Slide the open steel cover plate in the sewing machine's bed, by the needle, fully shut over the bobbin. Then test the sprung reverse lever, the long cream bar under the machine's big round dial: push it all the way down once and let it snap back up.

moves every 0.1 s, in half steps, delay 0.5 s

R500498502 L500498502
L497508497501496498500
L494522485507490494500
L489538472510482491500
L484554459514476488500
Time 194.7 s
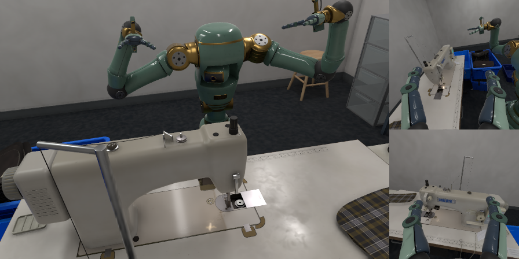C532 R455553452527507404405486472083t500451596i500549597e418606503 L574546465407512465469527591083t500550596i500451597e621598504

L481564449517474485500
L480568445517474485500
L477572442517474485500
L475574440517474485500
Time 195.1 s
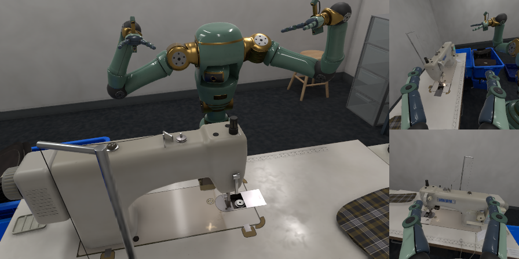C532 R455553452527507404405486472083t500451596i500549597e418606503 L573549462410516460465525590083t500550596i500451597e621599505

L475572440515474486500
L477572442515474486500
L477574442516474488500
L477574440516476488500
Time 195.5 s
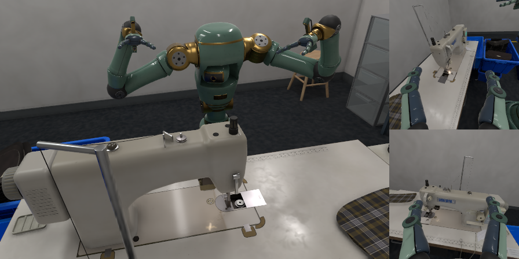C532 R455553452527507404405486472083t500451596i500549597e418606503 L568564450421531447450518585083t500550596i500451597e622600507

L477572440515476486500
L479572441515476486500
L479574441513476486500
L479576441513474486500
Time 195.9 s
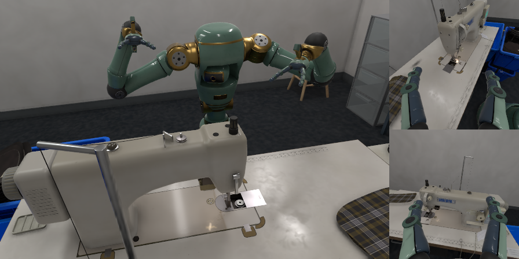C532 R455553452527507404405486472083t500450596i500549597e418606503 L563581436437546437436515575083t500550596i500451597e619602502

L479574441515474486500
L479574441517474485500
L482574443517474485500
L485574446517472485500
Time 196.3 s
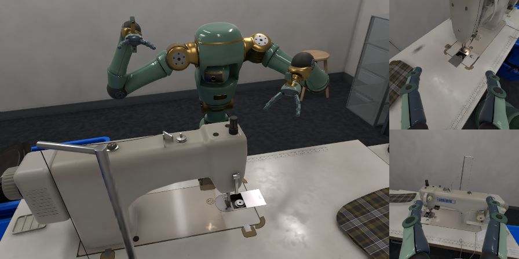C532 R455553452527507404405486472083t500450596i500549597e418606503 L558598422454559434425514564083t500550596i500451597e612606494

L487572450517472485500
L490568451515474486500
L494560460512478489500
L499550469509486494500
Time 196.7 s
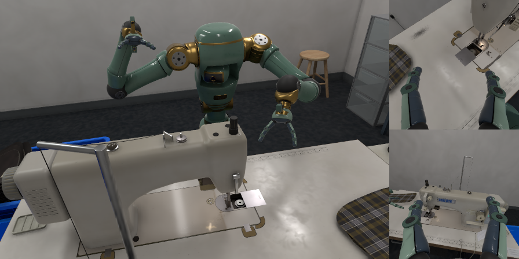C532 R455553452527507404405486472083t500450596i500549597e418606503 L553615409474571434415516550083t500550596i500451597e601609485

L501538479503494497500
L501526487
L503514495
hold
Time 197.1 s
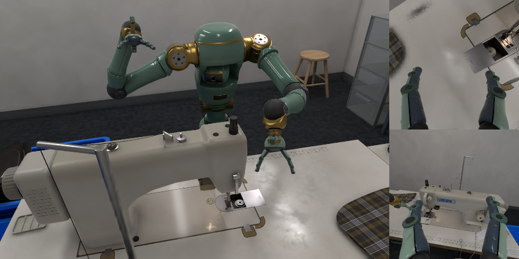C532 R455553452527507404405486472083t500450596i500549597e418606503 L551631397495580440408520535083t500550596i500451597e587609476

L500498502
hold
hold
hold
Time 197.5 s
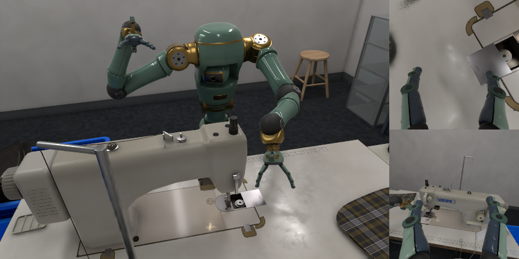C532 R455553452527507404405486472083t500450596i500549597e418606503 L551639392500582442407522531083t500550596i500451597e580609474

hold
L503496505
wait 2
L500500502
L502510501
L505520503502500500500
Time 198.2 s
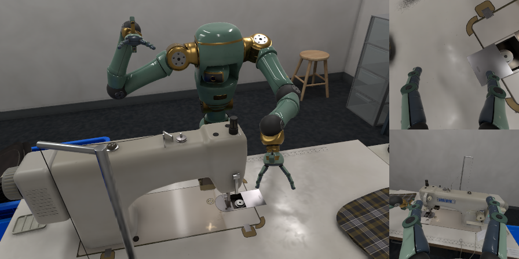C532 R455553452527507404405486472083t500450596i500549597e418606503 L551640392500582442407522531083t500550596i500451597e580609474

L504524501
R500502502 L502524500
R500514492509500502500 L500522502
R501530477517502504500 L499516502
R499550461524504506500 L488508501e479506499
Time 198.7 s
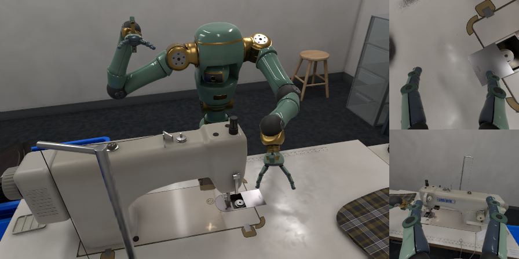C532 R455553452527507404405486472083t500450596i500549597e418606503 L551640392500582442407522531083t500550596i500451597e580609474

R497566447531504509500 L479508497e472504495
R495574437535504510500 L472508497e471500493
R496578435535504508500 L475506498
R496578435535504508500 L473506498
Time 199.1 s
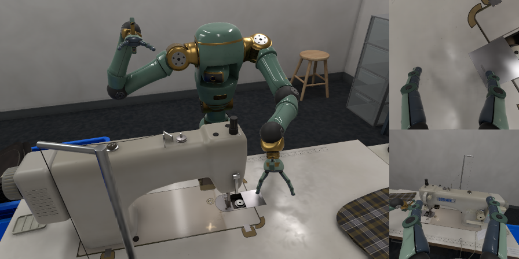C532 R455554451527510404405486472083t500450596i500549597e418606503 L551646392500582443408522531083t500550596i500451597e578611474

R497578437533504508500 L475506498
R497578437531504509500 L481506499t500499501e480488493
R499578436531502507500 L488504501t500498501e488488493
R499580436532502506500 L492492502
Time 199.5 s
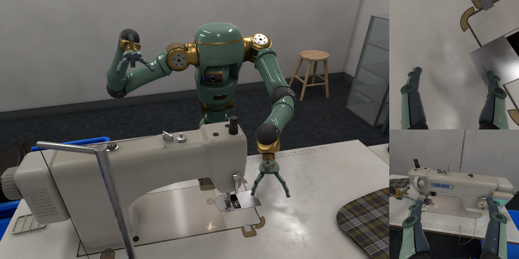C532 R453568440523533408405487471083t500450596i500549597e417605505 L547646391499582443407520531083t500551596i500451597e574611473

R495582439533504508500e512328466 L495476505
R494580444533506508500e542340438 L504452517
R503578446531504509500 L516434533t500501499
R509568454522502507500 L531430550
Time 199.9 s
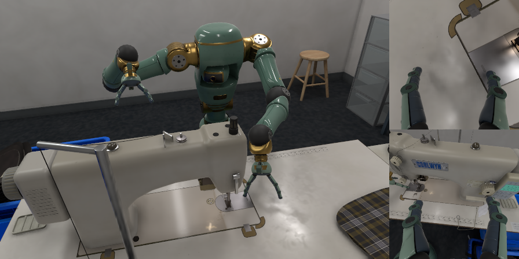C532 R452587425518556419405489471083t500450596i500549597e415596504 L542646390499582443407520531083t500550596i500451597e570609472

R508556467513500503500 L538434563
R506536482506500500500 L536448563
R502520491 L529462550
R501508498 L517480529
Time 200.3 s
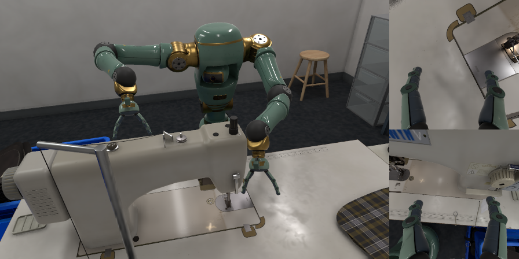C532 R450606411512576436404492472083t500450596i500549597e418566496 L541641392500582443408521531083t500549597i500451597e572607471

L507494511
hold
hold
hold
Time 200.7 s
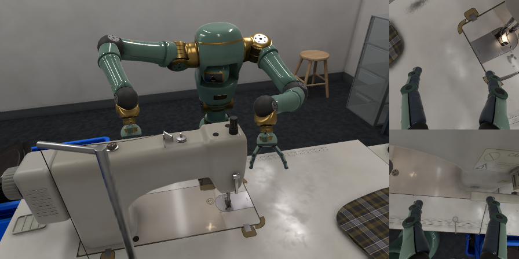C532 R451619403510583446404492472083t500450596i500549597e427560482 L548628403500582443407522531083t500550596i500451597e587607475

hold
R501496506
hold
R503496505
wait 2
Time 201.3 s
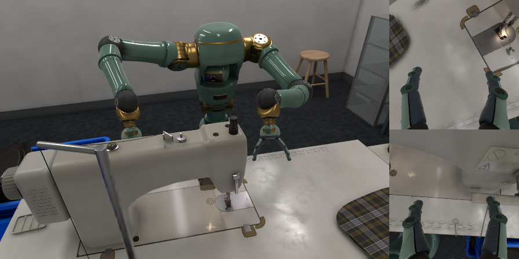C532 R452620402510583446404492472083t500450596i500549597e427560481 L550625406500582443407522531083t500550596i500451597e591606477

R500514500
R501528498
R501532498
R502528500
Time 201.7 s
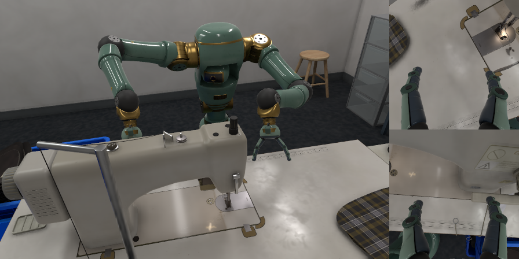C532 R452620403510583446404493472083t500450596i500549597e427560482 L550626406500582443408522531083t500550596i500451597e591606477

R502530501
R501534504
R499540504
R497542503
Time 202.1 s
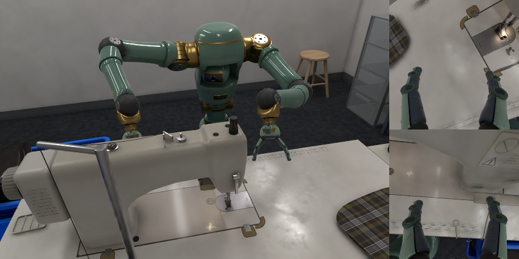C532 R452624402510583446404493472083t500450596i500549597e428561480 L550626406500582443408522531083t500550596i500451597e591606477

R497538503i500498501
R497530503
R499518504i500496502
hold
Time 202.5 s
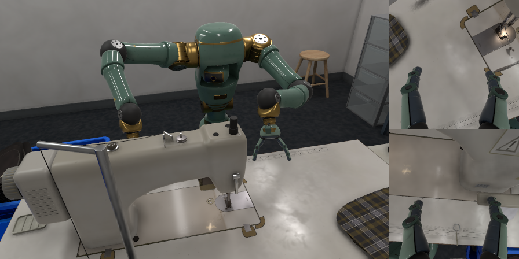C532 R452631402509583445405492471083t500450596i500550596e429563478 L550625407500582443407522531083t500550596i500451597e591606477

Ri500494503
R497508505i500492503
R498508507
R496506516i500491503
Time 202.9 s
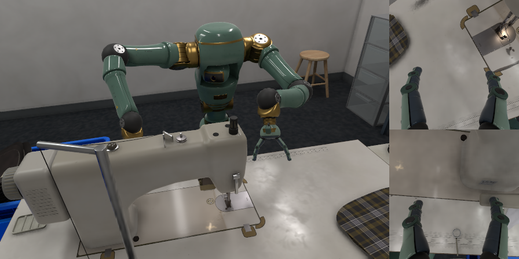C532 R452637401509583445405491471083t500450596i500553595e431565475 L550625407500582443407522531083t500550596i500451597e590606477

R493502531i500491503
R487496547503502497500i500491503
R481488556
R478466553i500500501
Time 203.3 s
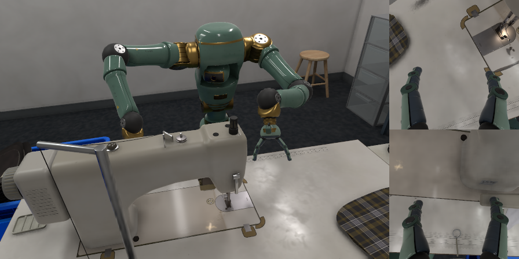C532 R452637401508583445405490471083t500450596i500553595e431565475 L550626407500582443407521531083t500550596i500451597e590606477

R477450547i500504499
R478444534i500505499
R483448521i500503499
R491466513i500502499
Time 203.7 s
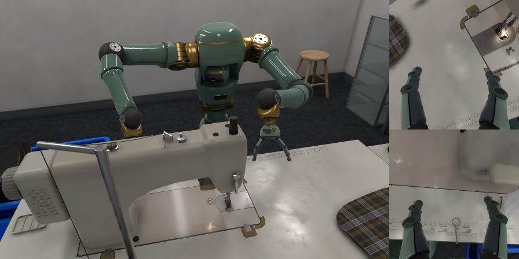C532 R449636408508584446405491472083t500450596i500545598e427565479 L550626406500582443408522531083t500550596i500451597e590607477

hold
hold
hold
hold
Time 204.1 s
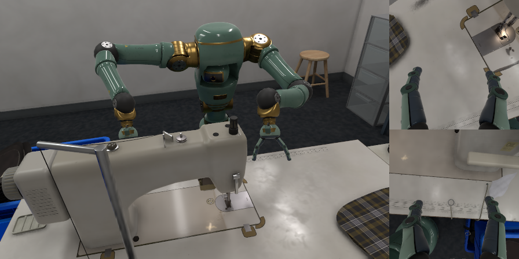C532 R445628416509583446404492472083t500450596i500547598e418568494 L550625407500582443407522531083t500550596i500451597e591606477

hold
hold
hold
hold
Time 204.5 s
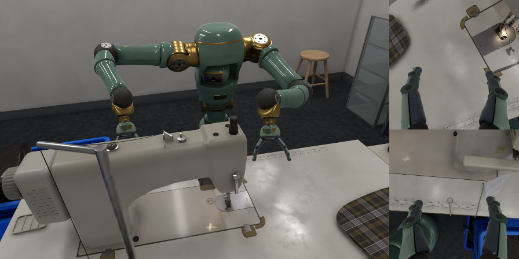C532 R444624417509584446404492472083t500450596i500549597e416570497 L550626406500582443407522531083t500550596i500451597e591606477

hold
hold
hold
hold
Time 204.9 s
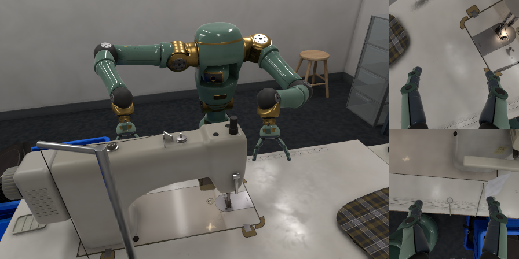C532 R444624417509584446404492472083t500450596i500549597e416570497 L550626406500582443408522531083t500550596i500451597e591606477

hold
hold
hold
hold
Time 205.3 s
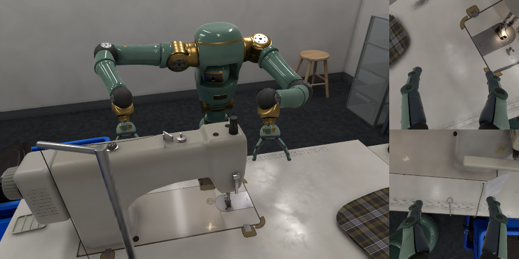C532 R444624417509584446404492472083t500450596i500549597e416570497 L550626406500582443408522531083t500550596i500451597e591606477

done
